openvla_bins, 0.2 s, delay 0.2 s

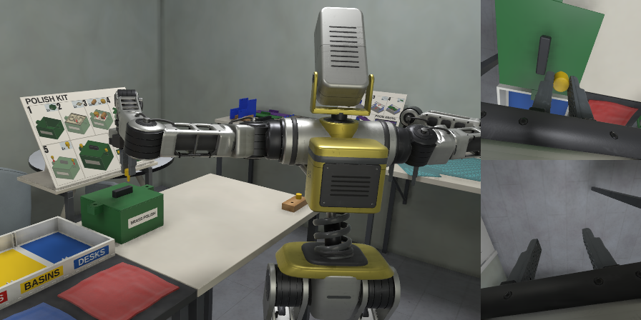R 527 64 1495, -5 96 27, -92 -15 37, 60. L -333 30 1362, -4 96 27, 82 19 -53, 21. Base. Camera 610, 4 -96 -27

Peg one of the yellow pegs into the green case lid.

128 128 128 128 128 128 138 113 132 117 128 128 128 22 128 128 128
